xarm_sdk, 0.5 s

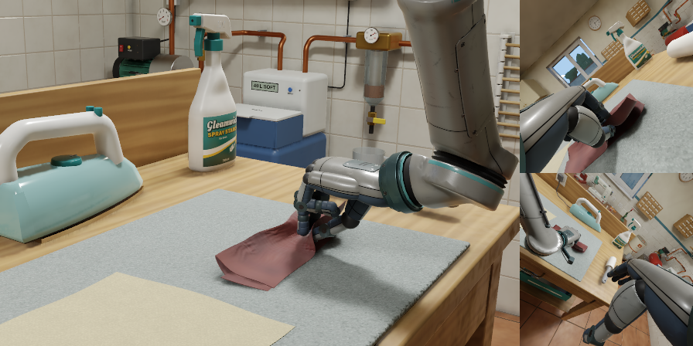R 432 0 1119, 0 0 -100, 88 48 0, 93, tips 15 -10 122, 21 103 119, 4 105 123, -13 105 119, -28 101 98. L 582 294 916, 45 27 -85, -74 -42 -52, 0, tips 14 -39 122, 23 -52 120, 7 -51 123, -8 -28 64, -17 -31 56. Camera -117 665 1197, 89 -38 -26, -39 -92 2
right.set_servo_cartesian([432.2, 0.5, 1119.0, 179.9, 0.1, 118.6])
right.set_gripper_position(850)
right.move_thumb(14.8, -9.7, 122.0)
right.move_index(21.3, 103.4, 119.1)
right.move_middle(3.9, 105.1, 122.9)
right.move_ring(-12.6, 105.4, 119.5)
right.move_little(-28.4, 101.5, 98.4)
left.set_servo_cartesian([582.0, 294.5, 915.9, -148.5, 0.5, -60.2])
left.set_gripper_position(0)
left.move_thumb(14.3, -39.1, 122.2)
left.move_index(23.1, -51.5, 120.2)
left.move_middle(6.7, -51.4, 123.3)
left.move_ring(-8.3, -28.3, 63.9)
left.move_little(-17.2, -31.3, 56.2)

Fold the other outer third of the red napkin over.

right.set_servo_cartesian([432.5, 0.2, 1118.8, 180.0, 0.0, 118.6])
left.set_servo_cartesian([594.9, 302.2, 913.1, -148.5, 0.5, -52.0])
left.set_gripper_position(2)
left.move_thumb(16.6, -52.1, 117.0)
left.move_index(22.3, -47.3, 118.8)
left.move_middle(5.7, -44.8, 119.8)
left.move_ring(-8.2, -28.2, 63.1)
left.move_little(-16.6, -31.4, 56.9)
